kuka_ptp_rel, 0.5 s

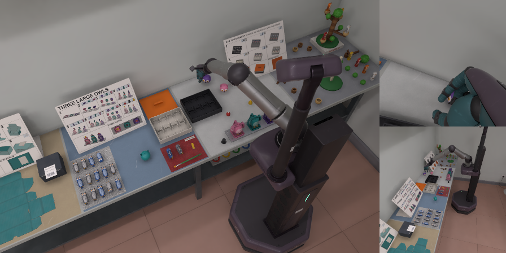R joints -33 57 -31 76 44 18 -1, 718 162 131, 3 16 -99, 98 -19 -1, 6, tips 15 32 124, 16 62 125, 6 44 74, -10 41 66, -21 39 60. Torso joints 680. Base. Camera -510 729 1526, 54 -21 -81, -42 -90 -5

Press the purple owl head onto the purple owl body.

PTP_REL {A1 6.92, A2 12.35, A3 -4.58, A4 -15.89, A5 -3.87, A6 5.55, A7 3.93}
GRIP(6.3)
